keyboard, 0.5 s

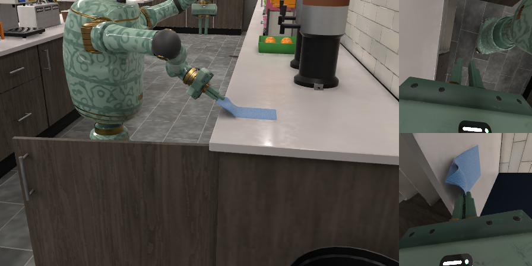R 83 445 1430, 80 51 -32, 51 -85 -8, 3. L 20 259 1860, -4 96 -29, -99 1 15, 14. Camera 1366, 0 38 93, 100 -1 0

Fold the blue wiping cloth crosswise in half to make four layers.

R> d51 r33 s7 i3 j19 x3
